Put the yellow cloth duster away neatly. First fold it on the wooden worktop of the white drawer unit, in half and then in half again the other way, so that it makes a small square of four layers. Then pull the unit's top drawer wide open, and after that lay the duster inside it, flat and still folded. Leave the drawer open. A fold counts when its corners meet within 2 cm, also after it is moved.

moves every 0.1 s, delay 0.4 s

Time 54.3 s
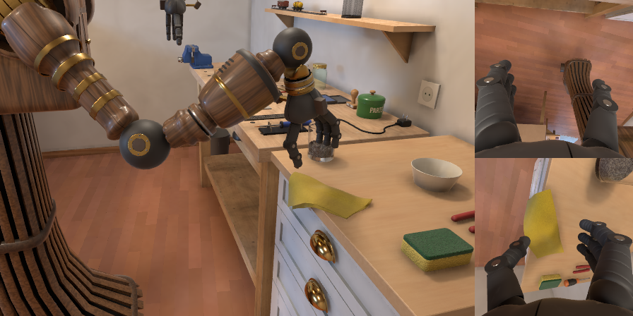C524 R543581442526596510574474561080t500450645i523548646m500548647r477548647e456569421 L445540615500600500525500403126t500576645i523426647m500426647r477426647e370440620

R497519497498498502500
R499515499
R500511500
R500507500
R499503500
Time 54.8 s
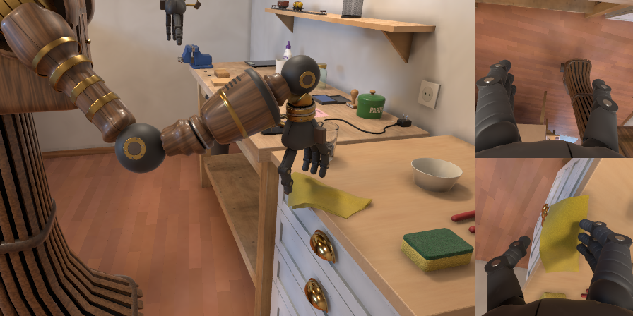C524 R538595437510599507569488572080t500450645i523548646m500548647r477548647e454570420 L445540615500600500525500403126t500576645i523426647m500426647r477426647e370440620

hold
hold
hold
hold
hold
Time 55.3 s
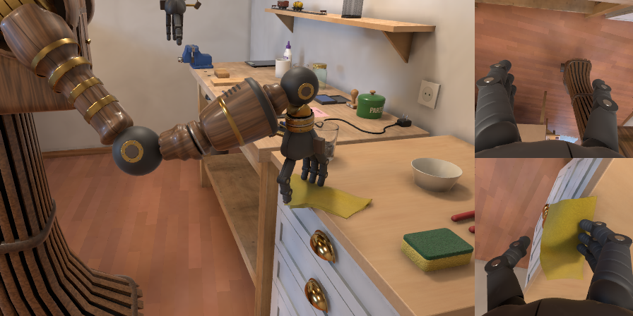C524 R537600437510599507569488572080t500450645i523548646m500548647r477548647e452572421 L445540615500600500525500403126t500576645i523426647m500426647r477426647e370440620

hold
R500500500
hold
hold
R500500501
R502500502501502500500
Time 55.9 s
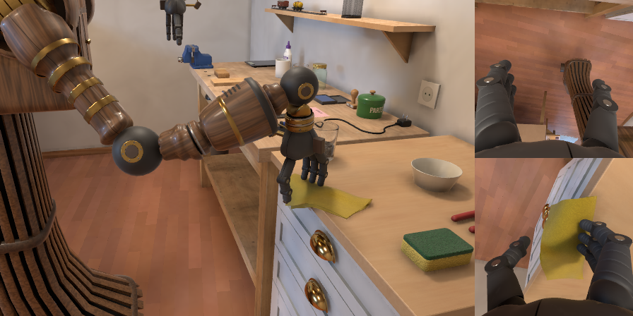C524 R537600437510599507569488572080t500450645i523548646m500548647r477548647e452572421 L445540615500600500525500403126t500576645i523426647m500426647r477426647e370440620

R503500504501505500500
R505500506501507501500
R506501507501509501500
R506501507501509500500
R505501506500508500500
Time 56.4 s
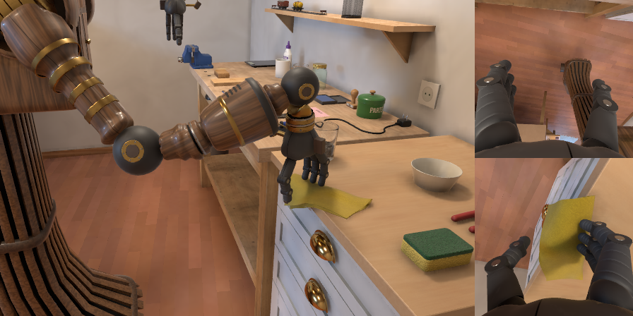C524 R538600438510599507570488570080t500450645i523548646m500548647r477548647e453572421 L445540615500600500525500403126t500576645i523426647m500426647r477426647e370440620

R504501505500506501500
R503501503501504500500
R501500501
R500500500500501500500
hold
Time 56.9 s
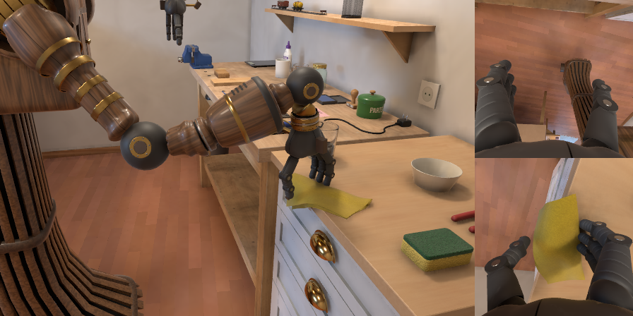C524 R541601441510599507580488558080t500450645i523548646m500548647r477548647e455571426 L445540615500600500525500403126t500576645i523426647m500426647r477426647e370440620

hold
hold
hold
hold
hold
